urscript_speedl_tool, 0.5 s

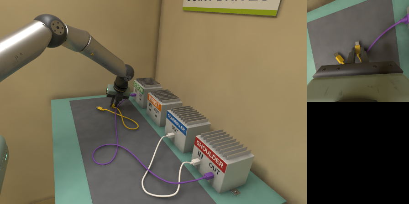R -174 463 977, -31 89 34, 92 19 34, 15. Camera 484, 3 41 91, 100 -8 0

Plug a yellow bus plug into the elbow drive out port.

speedl(in_tool([0.017, -0.008, -0.038, 0.01, 0.00, 0.00]), a=5)
rq_move(237)
